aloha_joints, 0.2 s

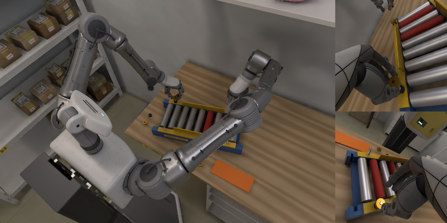R joints 94 44 -111 41 -38 110 29, 665 -266 156, 0 0 -100, -94 34 0, 36, tips 14 24 134, 25 77 135, 7 76 135, -11 43 71. L joints 136 31 -143 122 155 12 -15, 565 47 114, 0 0 -100, -60 80 0, 17, tips 16 -34 134, 27 -69 135, 6 -64 133, -11 -46 60. Torso joints 631. Base. Camera -41 -505 1103, 41 43 -80, 59 -80 -12
[2.374, 0.549, -2.498, 2.133, 2.713, 0.216, -0.258, 0.16, 0.016, -0.034, 0.134, 0.027, -0.069, 0.135, 0.006, -0.064, 0.133, -0.011, -0.046, 0.060, 1.643, 0.773, -1.933, 0.714, -0.672, 1.921, 0.512, 0.34, 0.014, 0.024, 0.134, 0.025, 0.077, 0.135, 0.007, 0.076, 0.135, -0.011, 0.043, 0.071, 0.631, 0.000, 0.000, 0.000]

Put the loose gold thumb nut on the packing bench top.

[2.376, 0.564, -2.497, 2.132, 2.702, 0.201, -0.258, 0.02, 0.018, -0.062, 0.123, 0.024, -0.053, 0.129, 0.006, -0.055, 0.129, -0.011, -0.046, 0.061, 1.643, 0.774, -1.933, 0.715, -0.672, 1.921, 0.513, 0.35, 0.014, 0.024, 0.134, 0.026, 0.077, 0.135, 0.007, 0.076, 0.135, -0.011, 0.043, 0.070, 0.631, 0.000, 0.000, 0.000]
